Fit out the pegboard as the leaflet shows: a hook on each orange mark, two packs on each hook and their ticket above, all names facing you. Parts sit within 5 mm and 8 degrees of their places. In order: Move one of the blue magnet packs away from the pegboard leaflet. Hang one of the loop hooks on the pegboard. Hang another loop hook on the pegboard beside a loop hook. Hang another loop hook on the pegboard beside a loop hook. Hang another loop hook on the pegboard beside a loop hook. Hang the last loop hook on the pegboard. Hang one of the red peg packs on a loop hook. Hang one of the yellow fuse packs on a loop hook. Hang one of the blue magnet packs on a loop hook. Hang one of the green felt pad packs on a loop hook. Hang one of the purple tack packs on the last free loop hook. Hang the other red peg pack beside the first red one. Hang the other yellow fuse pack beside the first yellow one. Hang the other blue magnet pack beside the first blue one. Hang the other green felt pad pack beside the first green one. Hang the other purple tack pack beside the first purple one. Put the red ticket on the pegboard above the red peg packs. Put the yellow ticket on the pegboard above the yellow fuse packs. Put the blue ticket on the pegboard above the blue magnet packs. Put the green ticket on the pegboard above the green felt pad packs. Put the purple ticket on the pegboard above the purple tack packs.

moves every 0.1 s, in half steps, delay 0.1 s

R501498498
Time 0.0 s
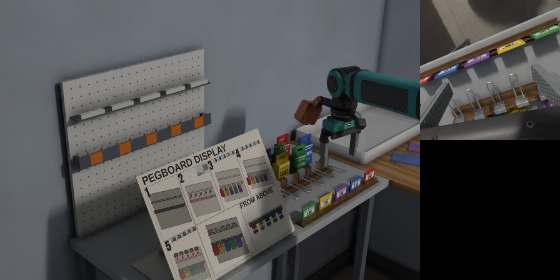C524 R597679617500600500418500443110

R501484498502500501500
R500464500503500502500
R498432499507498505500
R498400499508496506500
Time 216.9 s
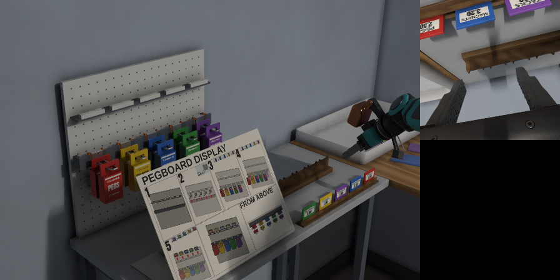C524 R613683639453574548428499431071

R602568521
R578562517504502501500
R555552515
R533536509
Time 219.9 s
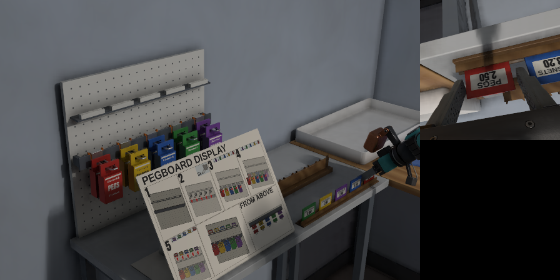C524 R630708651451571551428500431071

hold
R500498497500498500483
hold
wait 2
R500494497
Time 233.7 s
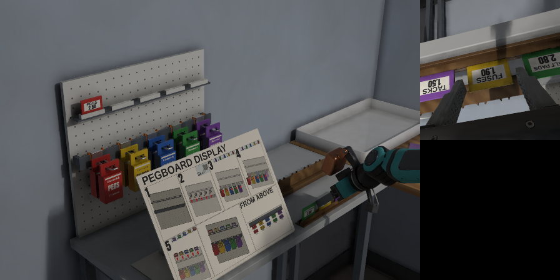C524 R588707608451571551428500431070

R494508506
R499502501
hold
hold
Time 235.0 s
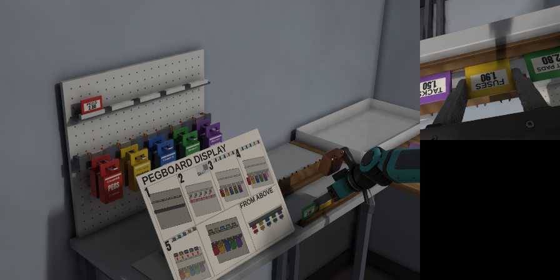C524 R587706610451571551428500430059

R472388495
R450376488
R429376481
R412382473
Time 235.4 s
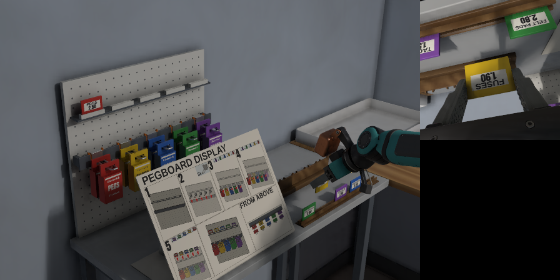C524 R582690609451571551428500431059

R402388469
R396392467
R393396464500498503500
R392398462
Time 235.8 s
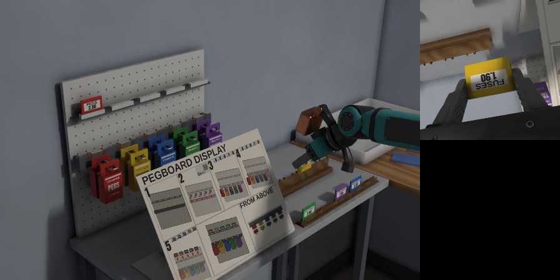C524 R566672605452571551428500431059

R389400462
R386400462
R385402463
R385404463
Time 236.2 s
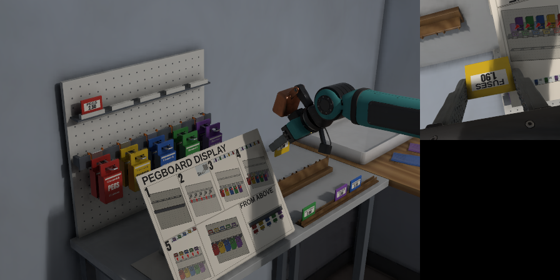C524 R549657599451571551428500430059

R384406465
R381408468
R378412470
R374418475501500501500
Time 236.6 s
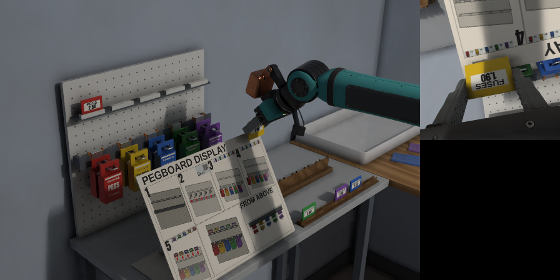C524 R530643594451571551428500430059

R370426479
R367430485
R364434488
R363436489
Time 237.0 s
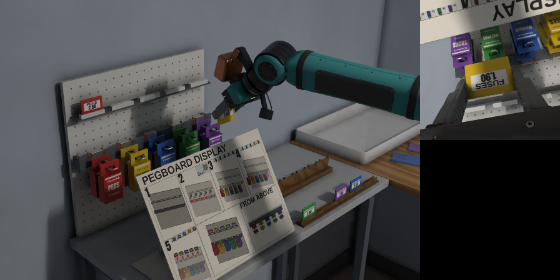C524 R513632591451571551428500431059

R363438489
R361438491
R360440492
R360444492
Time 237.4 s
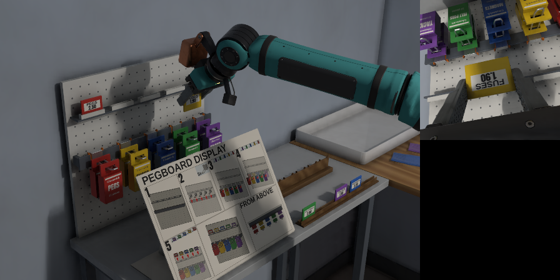C524 R491623590451571551428500431059

R358448494
R359454496
R364466502
R374484506
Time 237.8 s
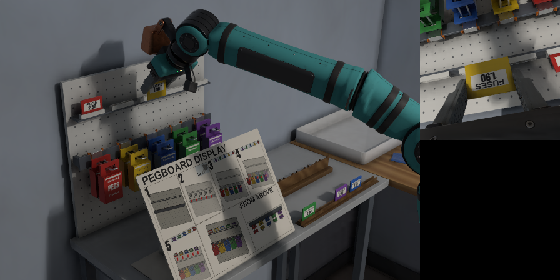C524 R465614589451571551428500431059

R397500509
R425510511
R453510511
R477506506
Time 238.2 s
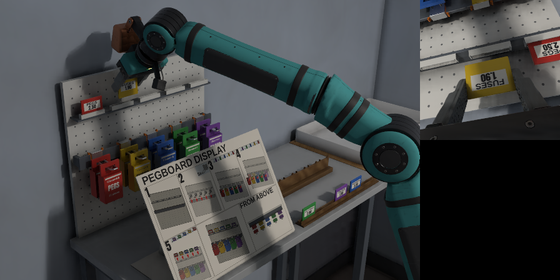C524 R450614590451571551428500431059

hold
hold
hold
hold
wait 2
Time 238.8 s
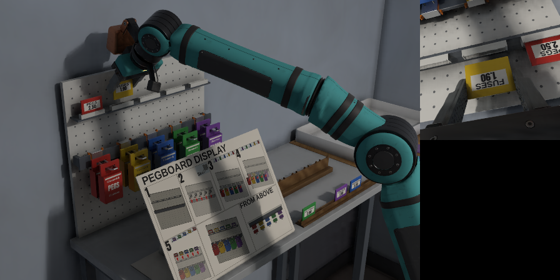C524 R447615591451570551428500430059

R507496499
hold
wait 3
R496506507
R490514513
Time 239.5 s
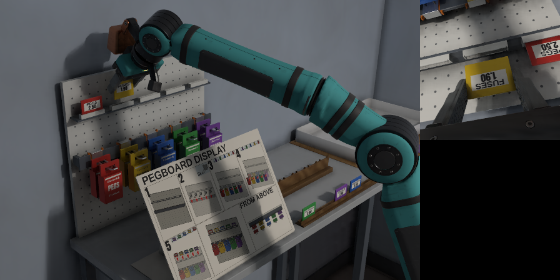C524 R447615591451570551428500430059

R489520514
R493522510
R499520504
R503518500
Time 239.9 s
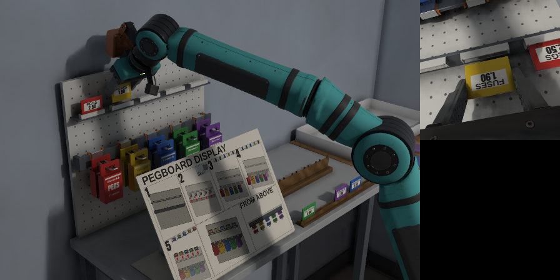C524 R445618592451571551428500430059

R503516500
R503516500
R503512500
hold
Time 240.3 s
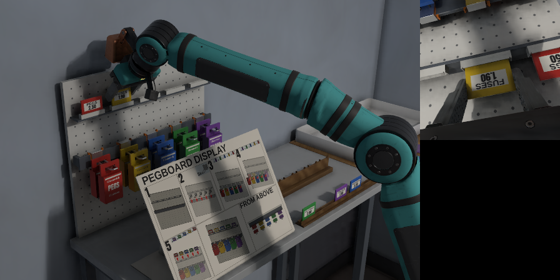C524 R445621593451570551428500430059

hold
hold
R504498499500500500514
R504498499500500500511
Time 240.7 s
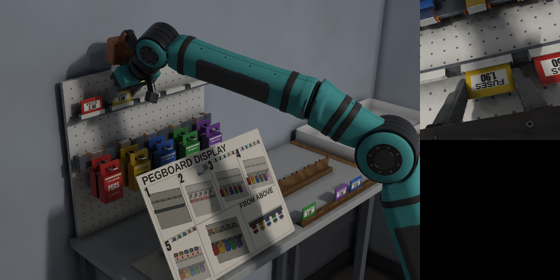C524 R445622593451570551428500430059

hold
hold
R504494499
R513482490
R525468480
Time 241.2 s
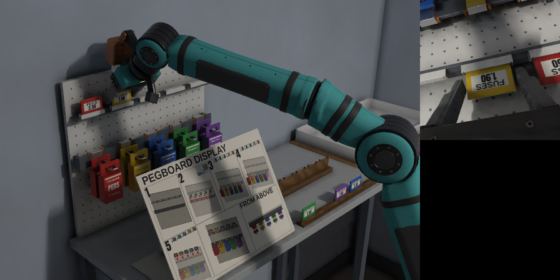C524 R445622593451571551428500430070

R545456468
R565452465
R592464472
R614484483
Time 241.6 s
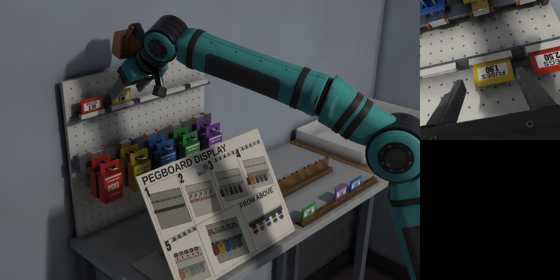C524 R450618589451570551428500430070

R633506498
R640524508
R642538518
R642546521
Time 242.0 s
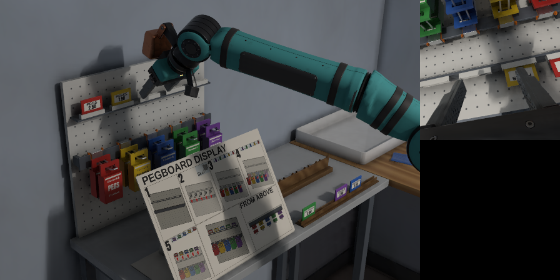C524 R471618588450570551428500430070

R640550523
R639550524
R639550527
R637552528
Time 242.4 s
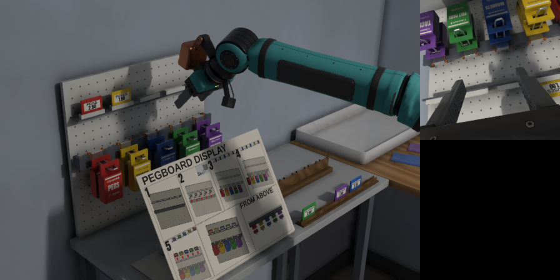C524 R493626592450570551428500430070

R637554528
R637554528
R636554527
R636554527
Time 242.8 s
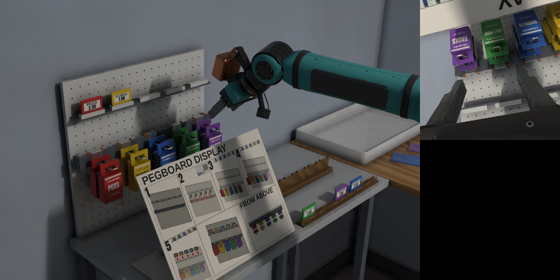C524 R514634597450570551428500430070

R635556529
R635558531
R633560533
R632562534
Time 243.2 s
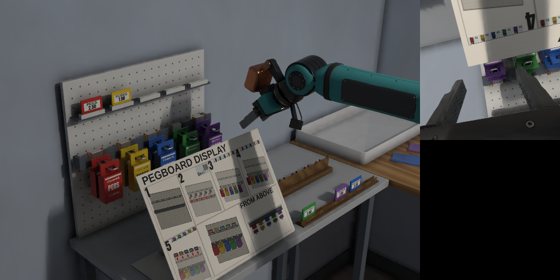C524 R535644601450570551429500430070

R629564534
R628564536
R626566537
R626566540
